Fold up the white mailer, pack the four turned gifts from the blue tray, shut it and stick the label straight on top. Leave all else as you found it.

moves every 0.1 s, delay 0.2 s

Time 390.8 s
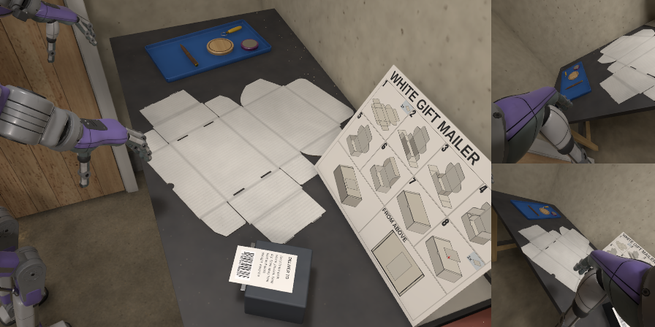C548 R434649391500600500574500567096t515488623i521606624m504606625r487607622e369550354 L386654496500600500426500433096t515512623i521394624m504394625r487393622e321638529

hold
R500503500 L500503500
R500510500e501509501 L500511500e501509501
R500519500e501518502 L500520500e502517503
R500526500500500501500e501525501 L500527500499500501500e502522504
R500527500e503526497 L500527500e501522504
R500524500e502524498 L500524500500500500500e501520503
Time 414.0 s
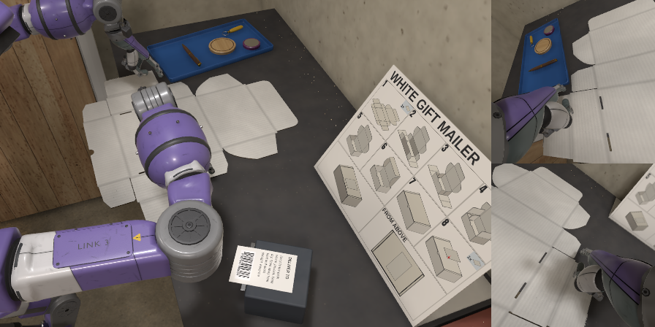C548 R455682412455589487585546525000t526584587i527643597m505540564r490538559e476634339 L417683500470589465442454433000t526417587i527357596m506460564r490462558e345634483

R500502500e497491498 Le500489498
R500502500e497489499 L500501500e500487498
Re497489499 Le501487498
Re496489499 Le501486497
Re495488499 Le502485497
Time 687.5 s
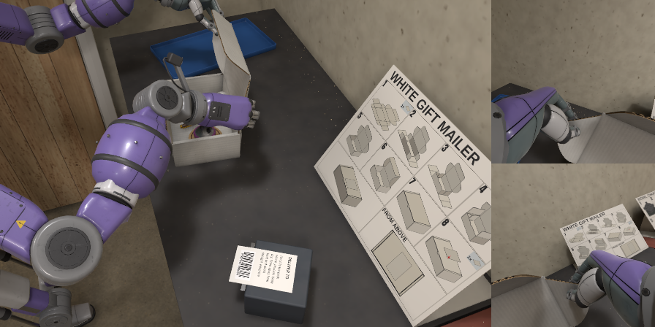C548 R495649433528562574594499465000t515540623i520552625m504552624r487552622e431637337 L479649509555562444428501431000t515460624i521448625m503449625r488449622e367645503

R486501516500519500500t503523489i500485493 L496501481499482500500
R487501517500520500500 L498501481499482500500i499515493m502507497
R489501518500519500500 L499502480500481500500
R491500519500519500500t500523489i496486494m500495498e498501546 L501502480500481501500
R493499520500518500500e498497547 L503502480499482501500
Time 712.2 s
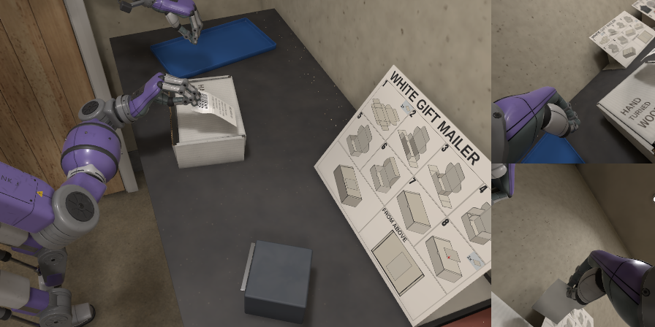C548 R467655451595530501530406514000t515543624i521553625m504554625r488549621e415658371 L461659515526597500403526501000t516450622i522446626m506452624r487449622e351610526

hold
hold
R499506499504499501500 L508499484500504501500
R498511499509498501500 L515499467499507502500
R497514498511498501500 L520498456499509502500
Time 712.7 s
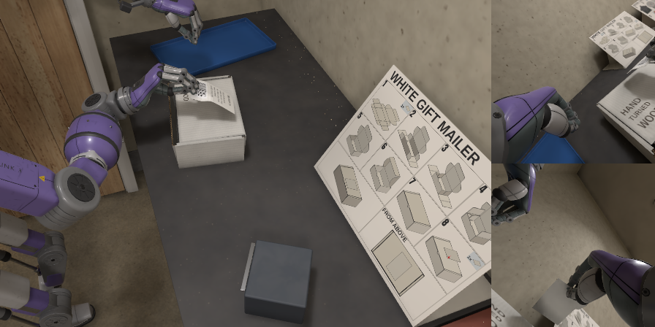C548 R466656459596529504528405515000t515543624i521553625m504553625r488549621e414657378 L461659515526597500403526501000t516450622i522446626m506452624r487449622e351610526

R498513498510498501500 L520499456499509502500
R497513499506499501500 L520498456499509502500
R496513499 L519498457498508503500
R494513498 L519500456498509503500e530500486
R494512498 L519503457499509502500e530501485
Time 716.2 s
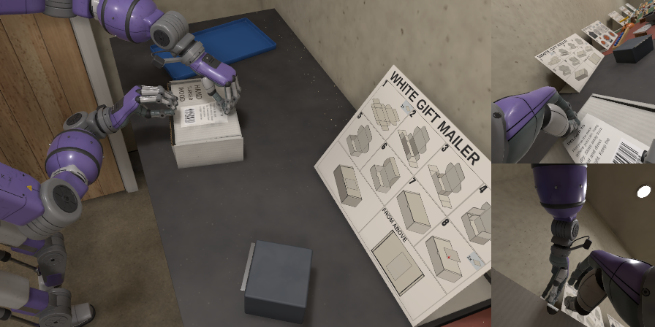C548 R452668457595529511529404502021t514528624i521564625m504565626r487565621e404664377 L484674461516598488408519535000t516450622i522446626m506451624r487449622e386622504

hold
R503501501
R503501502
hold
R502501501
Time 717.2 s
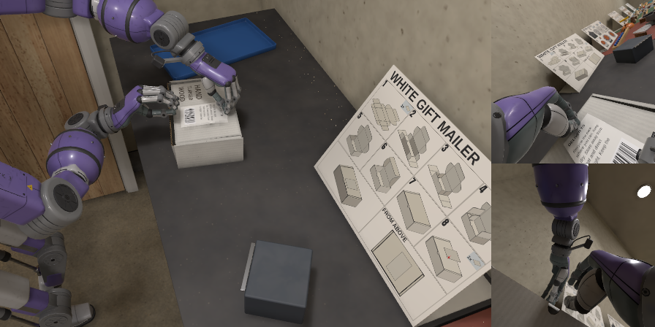C548 R452668457595529511529404502021t514529624i521564625m504565626r487565621e404664377 L484674461516598488408519535000t516450622i522446626m506451624r487449622e386622504

R479481462e503504464 L488506499
R494483454e502503454 L488506499
R504487451e499502450 L488506498
R509490450 L487506498
R510491450 L486506498
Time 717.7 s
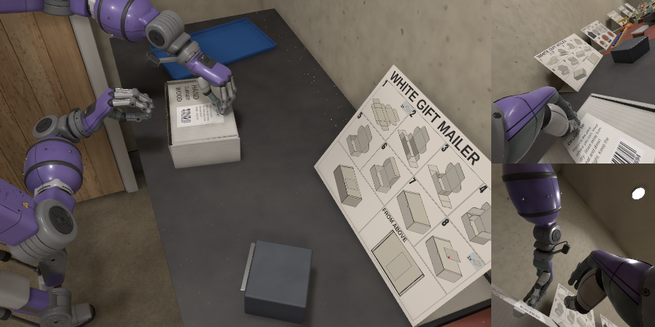C548 R440661443595530511530405502020t514529624i521564625m504565626r487565621e403666363 L480674461515598488408519535000t516450622i522446626m507451624r487449622e384621507

R509491450 L487506499
R507492454 L487506499
R505495470e504488471 L484506498
R502498488 L481507497
L479507497
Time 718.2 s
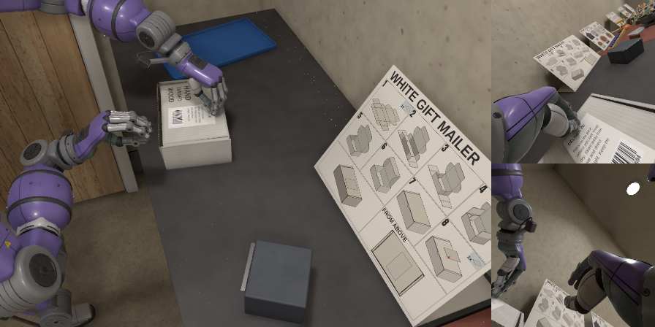C548 R444656418595530511530405502020t514529624i521564625m504565626r487565621e404662337 L475674460515598488408519535000t516450622i522446626m507451624r487449622e380622509

L479507497e487501508
L478507497e487500508
L478508496
L478508496
L479506496
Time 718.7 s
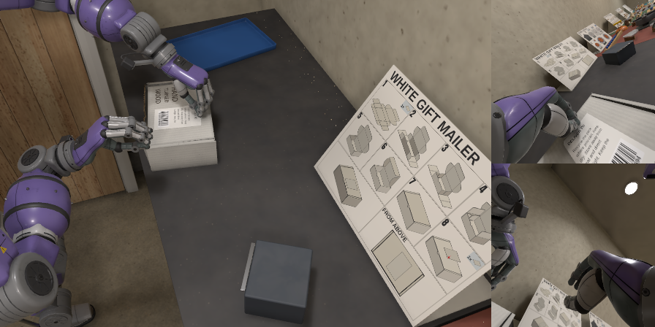C548 R445655415595529511529404502020t514529624i521564625m504565626r487565621e405661335 L466674459515598488408519535000t516450622i522446626m507451624r487449622e374622513

L485498498
L491489500
L497480501
L499477500
L499485500
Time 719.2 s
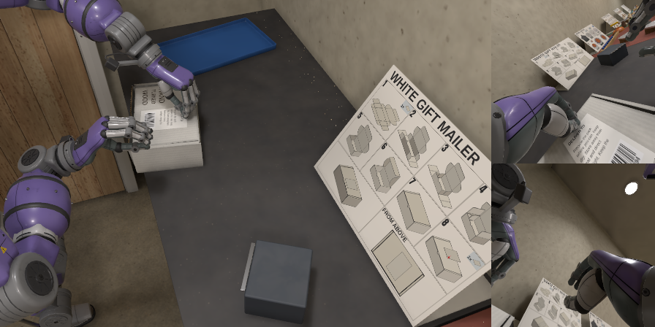C548 R445655415595530511529404502020t514529624i521564625m504565626r487565621e405661335 L458672457514598488408518535000t516450622i522446626m507451624r487449622e369622516

hold
hold
hold
hold
hold
R499501499
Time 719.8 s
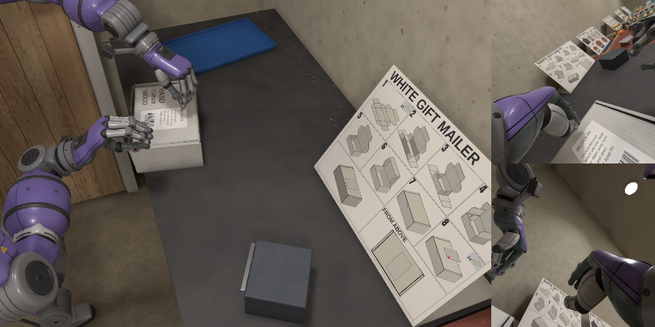C548 R445655415595529511529404502020t514529624i521564625m504565626r487565621e405661335 L458666458514598488408517535000t516450622i522446626m507451624r487449622e369619517

R498501499
hold
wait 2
R501497497t501495501i500506501m500506500r500506500 L501482504t505470481i497522489m498509495r500497501
R502494493t501489501i500512501m500511500r500511500 L502465511t501495496i499503497m498494500r499486502
R502493491t500484500i500516500m500516500r500513500 L499464526t500527503i501479501m499472502r499476501
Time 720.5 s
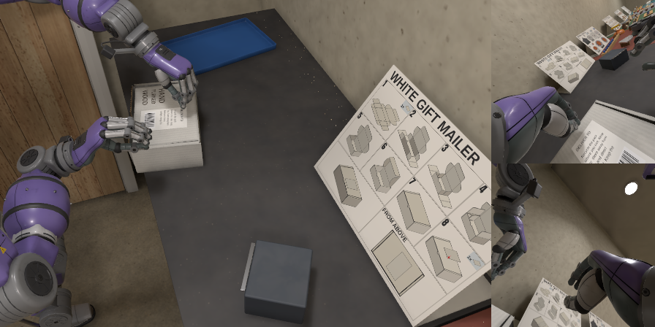C548 R444655415595529511529404502020t514529624i521564625m504565626r487565621e405661335 L458666458514598488408517535000t516450622i522446626m507451624r487449622e369619517

R501494491t500484500i500516500m500516500r500514500 L495475539t501540504i500474501m500465503r500474500e480479514
R501493492r500511500 L492481549t501537504m500475501r501483499
R502492491t500494500 L491481549t500524500i498484499m500486499r501488499
R502492491 L490482547r501492499
R501494491 L491483544i499495499
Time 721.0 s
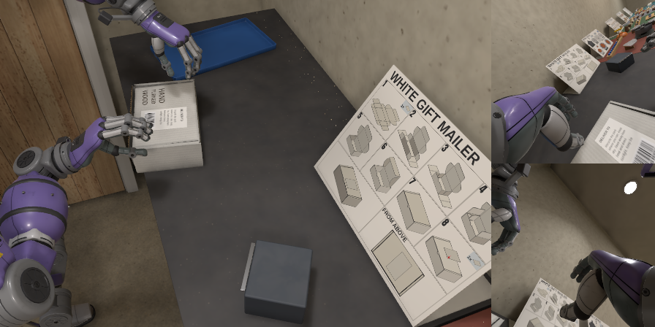C548 R445652411595530511530404502059t515510625i521584626m504584626r487583622e405659330 L457652472514598488408518535045t515482625i522423626m503420626r487422623e362610523

R500496495 L493490530
hold
L500500501
hold
R499502502t500503500i500499500m500497500r500497500 Lt500496500i500503500m500503500r500503500
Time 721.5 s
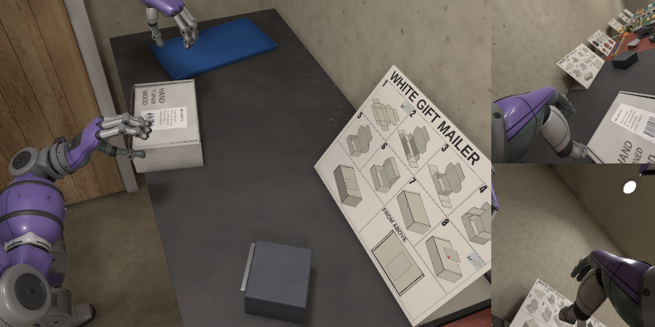C548 R445649408595530511530404502062t515508625i521585626m504586626r487586621e406657327 L453645489514598487408518535062t515492624i521415625m504415625r488414622e354607526

R491510514499500504500t500505500i500496500m500495500r500495500 Lt500493500i500505500m500505500r500505500
R482520527499499508500m500495500r500495500e492517528 Li500505500
R476524535499499510500t500504500i500496500m500495500r500495500 Lt500495500i500505500m500505500r500505500
R474524537498499510500t500504500i500496500m500495500r500495500e477523536 Lt500496500i500505500m500505500r500505500
R474524535498499510500t500504500i500495500m500494500r500495500e468523533 Lt500496500i500505500m500505500r500505500
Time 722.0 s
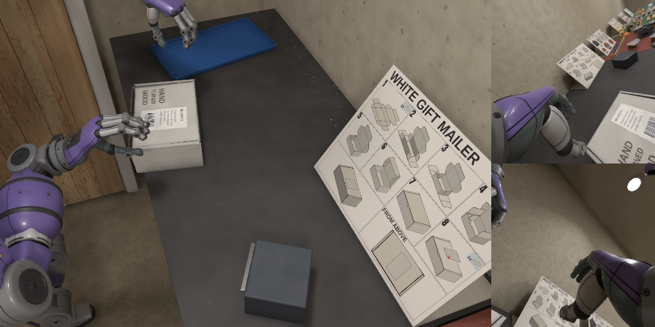C548 R442653413593535511535406502055t515512625i521582626m504581626r487581621e404661333 L453645489514598488408517535053t515487624i521419625m504419625r488418622e354606526

R474525536498499510500t500504500i500495500m500494500r500495500e470519533 Li500505500m500505500r500505500
R476525536498499510500t500504500i500494500m500494500r500495500e476514535 Lt500496500i500505500m500505500r500505500
R477525537498499511500t500504500i500494500m500494500r500495500e479510536 Lt500496500i500505500m500505500r500505500
R477526536498499511500t500504500i500493500m500494500r500495500e479508534 Lt500496500i500505500m500505500r500505500
R476526536499499510500t500505500i500493500m500494500r500495500e479505534 Lt500496500i500505500m500505500r500505500
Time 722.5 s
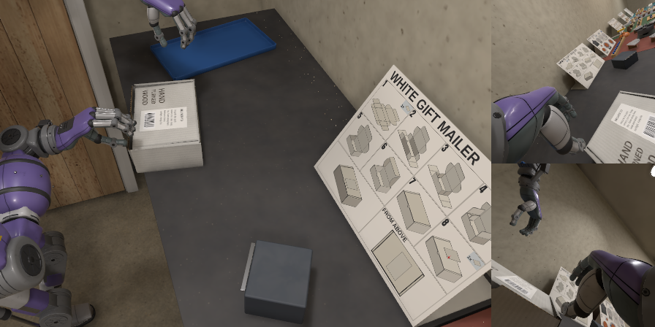C548 R429667432586550510550414506041t515518625i521575626m504573626r487574622e391671351 L453645489514598488408517535040t515482624i521426625m504426625r488425622e354606526

R476525535499499510500t500505500i500493500m500494500r500495500e479503533 Lt499496500i500505500m500505500r500505500
R479524534499499510500t500505500i500493500m500494500r500495500 L501502498t499496500i500505500m500505500r500505500
R495518524499499507500t500506500i500493500m500494500r500495500 L503508487t500496500i500505500m500505500r500505500
R512513512t500506500i500493500m500494500r500495500 L504513475t500495500i500505500m500505500r500505500
R522509503t500506500i500493500m500494500r500495500 L505517468500501500500t500495500i500505500m500505500r500505500
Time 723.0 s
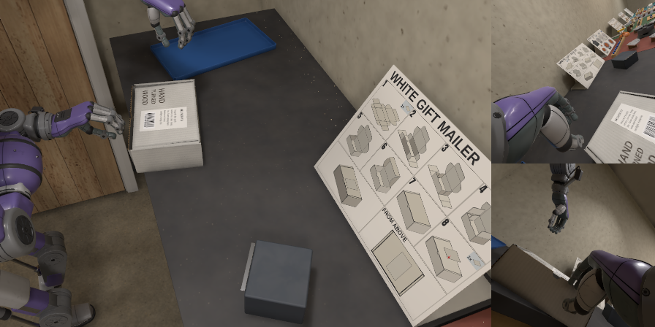C548 R417680450576565510564424508025t515524625i521565626m504564626r487566622e381673369 L453645489514598488408517535027t515476624i521434625m504434625r488433622e354607526

R523507502t500506500i500493500m500494500r500495500 L506518468t500495500i500505500m500505500r500505500e515506495
R523503502t500506500i500493500m500494500r500495500 L506518468t500495500i500505500m500505500r500505500
R522501503t500506499i500494499m500495499r500495500 L507516469500501500500t500495500i500505500m500505500r500505500
R522500502t500506500m500497500r500495500e514496500 L506516469t500495500i500505500m500505500r500505500
R521501503t500506500r500495500e519494501 L507515470t500495500i500505500m500505500r500505500
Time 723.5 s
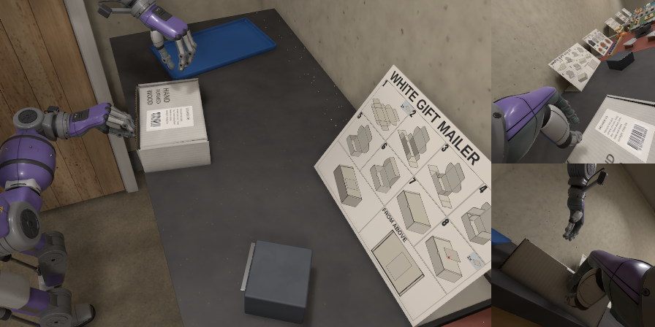C548 R426685454574567510566426509006t515533625i521555626m504554626r487558622e384672371 L456653475514598488408517536012t515469624i521442625m504442625r488441622e361610523

R521500503r500496500e518494502 L506515471t500495500i500505500m500505500r500505500
R519499503r500497500 L506515473500501500500t500495500
R513499502t501512495i499493497m500497498 L504509481t500495500
Rt503526488i498484493m500493496 Lt500496499i500504499m500502499
Rt505538478i498477488m501489494 L499500500t502482493i499511495m501505497
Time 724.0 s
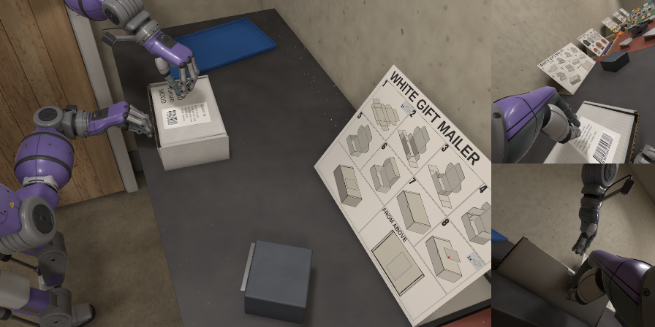C548 R436685455574567510566426509000t515540625i521551626m504550625r487552622e391670372 L459661459513598487409517537000t515461625i521448626m504449626r488448622e370615518

Rt506538476i496476487m501489494 L499500501t503473487i498517492m501507496
Rt506531479i494480489 Lt506461476i497524487m501511494
Ri496479488 Lt507462476i497525487m501511494
R497497494500496501500 L502506501500498500500i495524487
R491493485500490501500 L504516502500493500500t507466478
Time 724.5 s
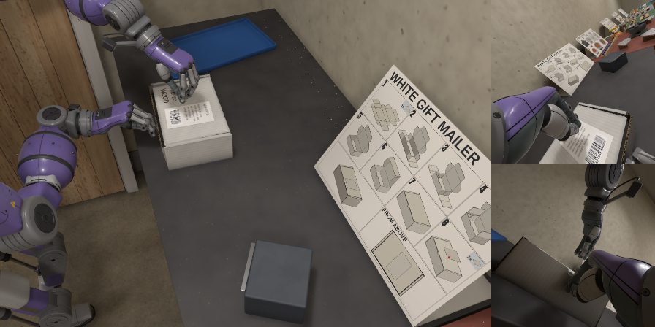C548 R438685455574567510566426509000t514551620i522547624m505549624r487551622e392670372 L459662458513598487409517537000t515454623i523450625m505451624r488449622e371616518

R492489474499491503500t506527482i497480489m500490494 L505524503500490500500t507470481i497522488m502509495
R499485468499500504500 L505526502500491500500t504488495i498511495m502503499
R506483466499509506500t506527483e501500483 L504523503500494499500m502503498
R510482466499514506500t506526483e500500493 L502518502t504487494
R511481469499514504500m501491495e500500496 L500509501500499500500t505481491i497516493m502506497
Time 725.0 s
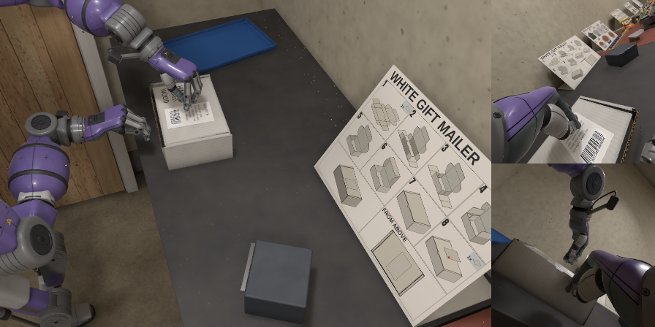C548 R435681446570570515568428515000t514552620i521548624m504548624r487551622e393670360 L461670459514598489405517527000t513450621i522451625m502452624r488449622e371622516

R512480472499511501500e502499495 L499499499t506474484i497521489m501508495
R513481476500508498500t506524485i498482490e499500493 L498493499t506471482i496523488m501509495
R514482477500507497500t506521488i498484492m503493497e493502492 L499488499t505475485i495518490m501508495
R514480474500508496500t506522487i498484491m503493496e493502491 L493488498t506478487i497517491m503507496
R517475471499509495500t506523486i498483491m502492496e491502491 L483493495
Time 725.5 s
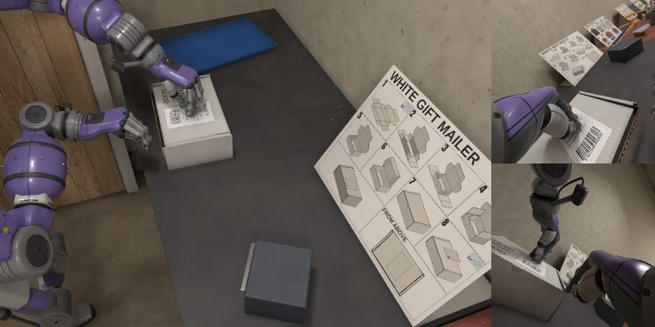C548 R441671430568573502573432502000t513552620i521547624m502548624r487551622e394670355 L461673459515598489405517524000t513449621i522452625m502452624r488449622e371624515

R520472468499509495500t506527483i497480489m501490494e496500491 L477499494t507471481i496521488m502511494
R520471467500510495500t507529480i497479488m501489494e501498492 L479503494t507469479i496522487
R514478474500508496500e501499495 L486507496t507470480i496521488
R508487486t506523485i497482490m502491495e499500499 L493509498t506479487i497517491m503508496
R502497497 L498511500
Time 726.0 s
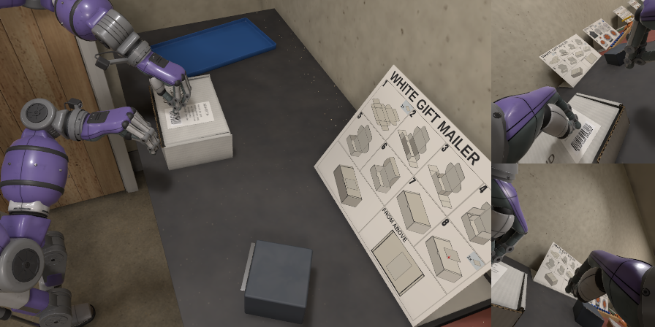C548 R449658415572568491568427491000t513553620i521547624m502549624r487551622e391671351 L454671457515598489405517524000t513447620i522453624m502451624r488449622e366623517

Rt508527482i497479488m503489494 L500511500
Rm503490494 L500504500t506477485i497519490m501510494
L499492500t506475483i497520489m501511494
Rt506520487i497483491m502491495 L499482500t506477485i497519490m502510495
Rt506523484i497481489m501490494 L500475499t506481489i498516492m503508496
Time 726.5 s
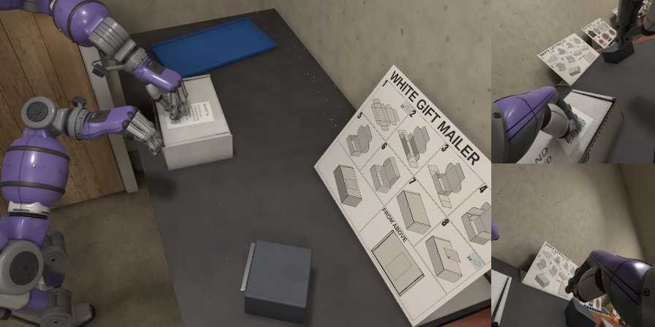C548 R451655411573567488566426489000t513555619i521546624m503548624r487551622e391671350 L452674456515598489405518525000t514446620i522452624m503451624r488449622e365625517

Rt506522486i497482490m501490495 L500480500t506477485i497519490m501510494
Rt507525482i497480488m502489494 Lt506475483i497521488m500511493
Rt507525483 L500498500t506479487i497518490m501510494
Lt506482489i498515492m503507496
Ri497481489 Lt507480487i498516491m503508495
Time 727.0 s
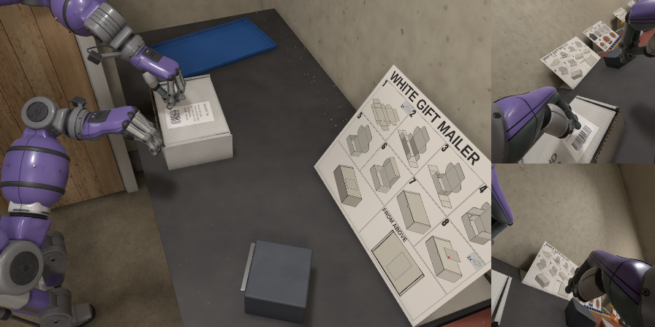C548 R451655411573567488566426489000t513555619i521546623m503548624r487551622e391671350 L452666456515598489405517525000t513445619i521454624m502452624r488449622e365621518

Lt507479486i498517491m503509495
Rt506523484i497482490m500490494 L500497500t506476483i498519489m501511494
Rt503509494i498493496m500500498r500509501 L499482502t503491494i499507496m499500498r499491501e500488504
Rt500477505i500517502m499520502r500519502 L497467507t500522505i501484503m499481502r499481501e497479508
Rt500458507i500536503m500530502r499529500 L491467520t500542507i500467503m499466503r500471500
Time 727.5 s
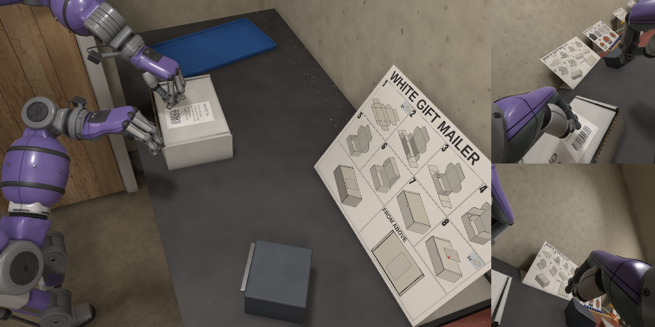C548 R451655411573567488566426489000t515556619i522546623m505549624r487551622e391671350 L452666456515598489405517525000t515444619i522454624m506451624r488449622e365621518

Rt501457508i501533503m500534502r501522499 L485477535t501543507i499464502m500470502r501479499
Ri500533503m500529502r501512499 L481482543m500478501r501488499
Rt501477500i499515499r501509499 L480483546t500519500i499486499m500491499r500491499
Rt500490499 L482483544
Rm500501500 L483483542m500496500
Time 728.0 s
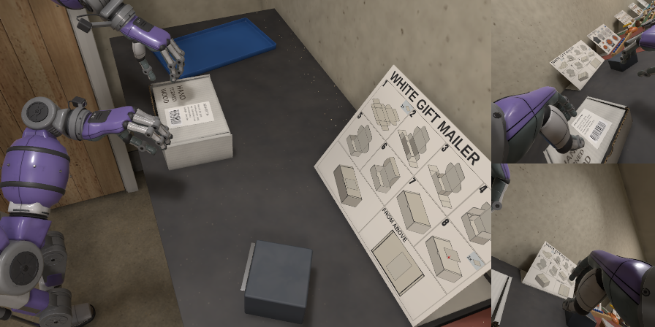C548 R451655411573567488566426489047t515518625i522579626m505582626r488580622e391671350 L446652469515598489405517524048t515483625i522419626m504420626r488420622e355611525

L489489527t500502500
hold
hold
hold
hold
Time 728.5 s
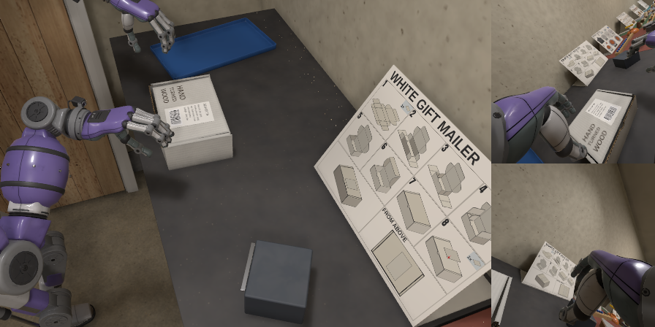C548 R451655411573567488566426489062t515508624i521585625m504585625r488586622e391671350 L440646485515598489405518525063t515492625i521414626m504414626r487414621e342606528

hold
hold
hold
hold
hold
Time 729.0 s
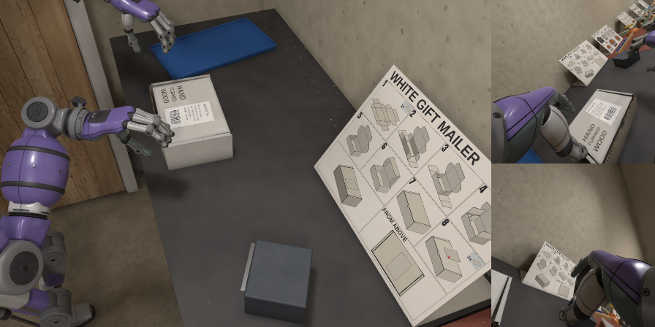C548 R451655411573567488566426489062t515508624i521585625m504585625r488586621e391671350 L440646485515598489405517525063t515492625i521414626m504414626r487414621e342606528

hold
hold
hold
hold
hold
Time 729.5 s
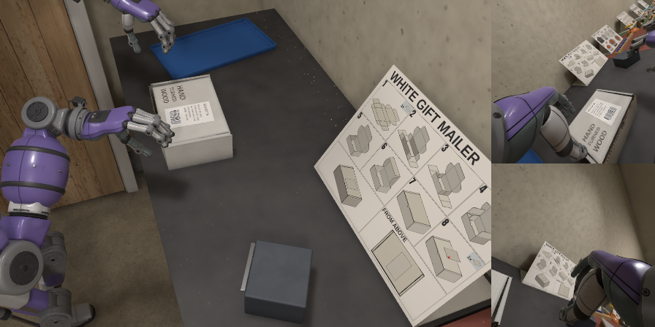C548 R451655411573567488566426489062t515508624i521585625m504585625r488586621e391671350 L440646485515598489405517525063t515492625i521414626m504414626r487414621e342606528

done
